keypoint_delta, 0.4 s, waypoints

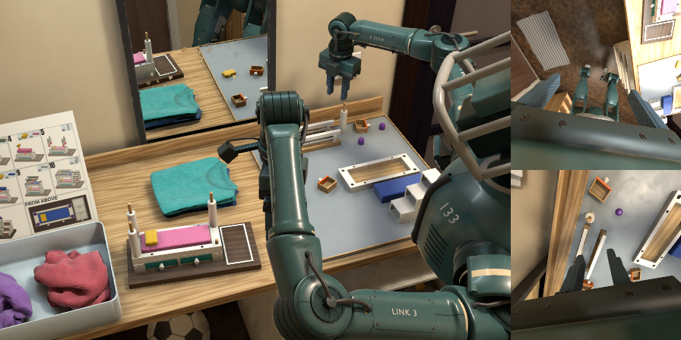R 219 1025 1525, 0 100 -1, 77 0 -64, 36. L 29 770 787, 0 100 0, 21 0 98, 110. Base. Camera 1205, -1 65 76, 100 1 0

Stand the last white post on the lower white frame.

R531527539503500504500501501 L500500500 B500500500
